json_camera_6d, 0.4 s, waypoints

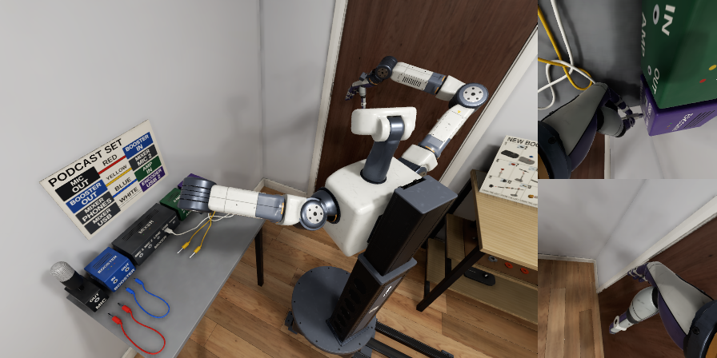R 426 -376 1234, 0 74 68, -45 -60 66, 96, tips 15 -12 123, 21 106 124, 4 106 125, -13 107 122, -28 104 102. L -288 64 1248, -5 -61 79, -12 -78 -61, 0, tips 14 -38 123, 16 -55 125, 7 -45 63, -10 -43 56, -22 -41 51. Base. Camera 939, 0 -74 -68
{"right": {"position": [0.426, -0.376, 1.234], "rotation": [-0.893, 0.304, -0.333, -0.451, -0.603, 0.658], "gripper": 0.096, "thumb": [0.015, -0.012, 0.123], "index": [0.021, 0.106, 0.124], "middle": [0.004, 0.106, 0.125], "ring": [-0.013, 0.107, 0.122], "little": [-0.028, 0.104, 0.102]}, "left": {"position": [-0.288, 0.064, 1.248], "rotation": [-0.991, 0.129, 0.036, -0.124, -0.781, -0.612], "gripper": 0.000, "thumb": [0.014, -0.038, 0.123], "index": [0.016, -0.055, 0.125], "middle": [0.007, -0.045, 0.063], "ring": [-0.010, -0.043, 0.056], "little": [-0.022, -0.041, 0.051]}, "base": [0.000, 0.000, 0.000]}

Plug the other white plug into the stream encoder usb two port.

{"right": {"position": [0.426, -0.376, 1.234], "rotation": [-0.893, 0.304, -0.333, -0.451, -0.603, 0.658], "gripper": 0.096, "thumb": [0.015, -0.012, 0.123], "index": [0.021, 0.106, 0.124], "middle": [0.004, 0.106, 0.125], "ring": [-0.013, 0.107, 0.122], "little": [-0.028, 0.104, 0.102]}, "left": {"position": [-0.289, 0.064, 1.250], "rotation": [-0.990, 0.134, 0.043, -0.132, -0.774, -0.619], "gripper": 0.000, "thumb": [0.019, -0.062, 0.113], "index": [0.021, -0.031, 0.113], "middle": [0.007, -0.045, 0.063], "ring": [-0.011, -0.043, 0.056], "little": [-0.021, -0.041, 0.051]}, "base": [0.000, 0.000, 0.000]}
